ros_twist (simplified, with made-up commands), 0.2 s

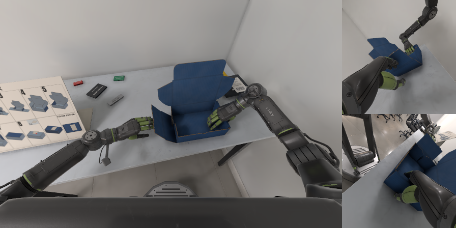R 446 -267 815, 1 -1 -100, -30 95 -1, 55, tips 15 39 125, 23 109 123, 4 110 123, -15 109 121, -29 105 102. L 373 111 856, 27 -59 -76, -32 69 -65, 53, tips 19 -37 125, 21 -107 123, 7 -102 127, -13 -107 122, -28 -104 102. Base. Head 0 55. Camera 93 1 1417, 57 0 -82, 0 -100 0

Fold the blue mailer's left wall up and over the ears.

right_twist: {linear: {x: 0.000, y: 0.000, z: 0.000}, angular: {x: 0.00, y: 0.00, z: 0.00}}
right_gripper: {position: 0.055}
right_thumb: {thumb_x: 0.000, thumb_y: 0.000, thumb_z: 0.000}
right_index: {index_x: 0.000, index_y: 0.000, index_z: 0.000}
right_middle: {middle_x: -0.003, middle_y: 0.005, middle_z: 0.004}
right_ring: {ring_x: 0.000, ring_y: 0.000, ring_z: 0.000}
right_little: {little_x: 0.000, little_y: 0.000, little_z: 0.000}
left_twist: {linear: {x: 0.000, y: 0.000, z: 0.000}, angular: {x: 0.00, y: 0.00, z: 0.00}}
left_gripper: {position: 0.055}
left_thumb: {thumb_x: 0.000, thumb_y: 0.000, thumb_z: 0.000}
left_index: {index_x: 0.000, index_y: 0.009, index_z: 0.004}
left_middle: {middle_x: 0.000, middle_y: 0.000, middle_z: 0.000}
left_ring: {ring_x: 0.000, ring_y: 0.000, ring_z: 0.000}
left_little: {little_x: 0.000, little_y: 0.000, little_z: 0.000}
cmd_vel: {linear: {x: 0.000, y: 0.000}, angular: {z: 0.00}}
head: {pan: 0.00, tilt: 0.00}
